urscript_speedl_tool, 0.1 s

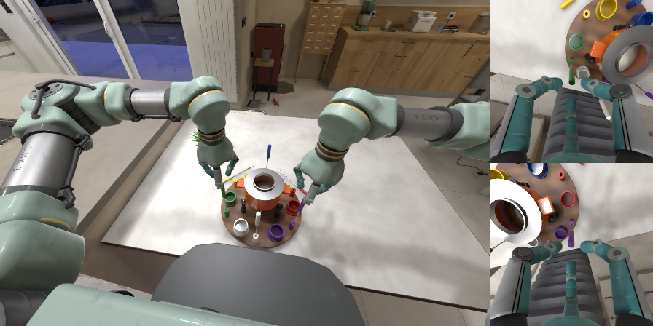R 178 398 266, -1 100 1, 58 2 -81, 34, tips 0 -25 147, 22 13 146, -21 12 147. L -73 398 318, 1 100 2, 81 -2 59, 34, tips 0 25 146, 22 -12 147, -22 -13 146. Base. Camera 664, 0 73 68, 100 0 0

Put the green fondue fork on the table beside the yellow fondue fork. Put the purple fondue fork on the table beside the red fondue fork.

speedl(in_tool([0.000, 0.000, 0.000, 0.00, 0.00, 0.00]), a=5) # right
rq_move(194) # right
set_thumb([0.000, 0.000, 0.000]) # right
set_index([0.000, 0.000, 0.000]) # right
set_middle([0.000, 0.000, 0.000]) # right
speedl(in_tool([0.000, 0.000, 0.000, 0.00, 0.00, 0.00]), a=5) # left
rq_move(193) # left
set_thumb([0.000, 0.000, 0.000]) # left
set_index([0.000, 0.000, 0.000]) # left
set_middle([0.000, 0.000, 0.000]) # left
set_base([0.000, 0.000, 0.00])
